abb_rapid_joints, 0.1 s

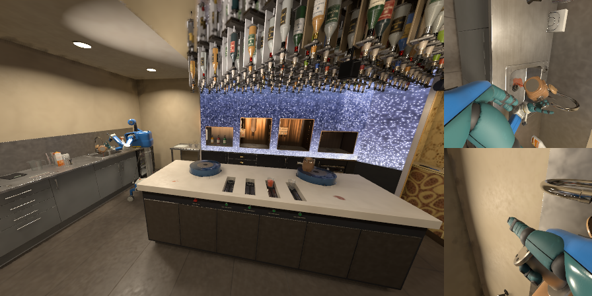R joints 36 12 -8 43 -8 64 127, 697 -126 1154, 7 83 56, 84 -35 41, 0, tips 74 91 79, 22 45 87, 5 39 80. L joints -10 66 33 140 108 -56 141, 422 205 1329, 37 -91 20, -42 3 91, 96, tips 15 12 123, 21 -106 124, 4 -106 125. Torso joints 747. Base. Camera -959 3148 1786, -23 -94 -24, -97 23 2
T_ROB_R: MoveAbsJ [36.0,12.3,-7.7,43.4,-8.2,63.9,127.2], vmax, fine, tool0;
T_ROB_R: g_MoveTo 0.0;
T_ROB_R: Set_thumb [73.6,90.7,78.5];
T_ROB_R: Set_index [21.9,45.3,86.9];
T_ROB_R: Set_middle [5.0,39.2,80.0];
T_ROB_L: MoveAbsJ [-9.6,66.4,32.6,140.0,107.6,-56.3,140.8], vmax, fine, tool0;
T_ROB_L: g_MoveTo 96.0;
T_ROB_L: Set_thumb [15.2,12.0,123.1];
T_ROB_L: Set_index [21.2,-105.6,124.2];
T_ROB_L: Set_middle [4.1,-106.2,125.3];
Set_torso [747.1];
Set_base [0.0,0.0,0.0];

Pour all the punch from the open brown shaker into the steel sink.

T_ROB_R: MoveAbsJ [36.0,11.7,-6.3,44.0,-6.1,62.7,129.4], vmax, fine, tool0;
T_ROB_R: Set_thumb [64.6,95.7,79.6];
T_ROB_R: Set_index [21.9,43.3,82.0];
T_ROB_R: Set_middle [5.0,38.3,75.5];
T_ROB_L: MoveAbsJ [-9.7,66.4,33.0,140.1,107.8,-56.4,140.9], vmax, fine, tool0;
Set_base [0.1,-0.1,0.0];
